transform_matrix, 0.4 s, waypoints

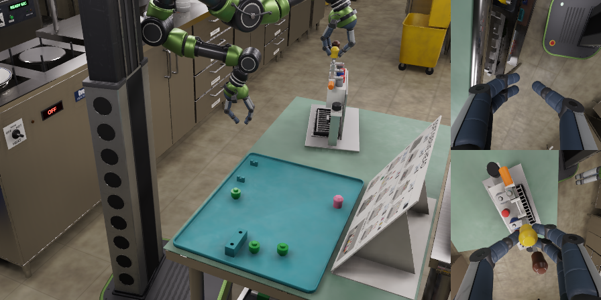R 561 259 1188, -8 2 -100, -96 25 8, 14, tips 0 -15 144, 12 18 146, -12 13 146. L 249 228 910, 19 1 -98, -98 -4 -19, 20, tips 0 19 145, 12 -18 147, -12 -18 147. Base. Camera 594 -1400 1772, -21 83 -51, 97 24 0
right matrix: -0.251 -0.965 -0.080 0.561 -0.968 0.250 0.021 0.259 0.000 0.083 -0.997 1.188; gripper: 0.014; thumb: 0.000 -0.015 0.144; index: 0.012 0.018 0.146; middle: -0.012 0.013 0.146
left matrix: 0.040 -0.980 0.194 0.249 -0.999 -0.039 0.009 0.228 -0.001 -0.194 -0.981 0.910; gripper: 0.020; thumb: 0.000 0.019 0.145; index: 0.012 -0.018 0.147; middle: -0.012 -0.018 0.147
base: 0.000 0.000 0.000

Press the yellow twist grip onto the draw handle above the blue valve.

right matrix: -0.252 -0.964 -0.083 0.560 -0.968 0.251 0.019 0.259 0.002 0.085 -0.996 1.187; gripper: 0.000; thumb: 0.000 0.003 0.137; index: 0.012 0.000 0.138; middle: -0.012 -0.002 0.140
left matrix: 0.040 -0.980 0.193 0.249 -0.999 -0.039 0.011 0.228 -0.003 -0.194 -0.981 0.910; gripper: 0.021
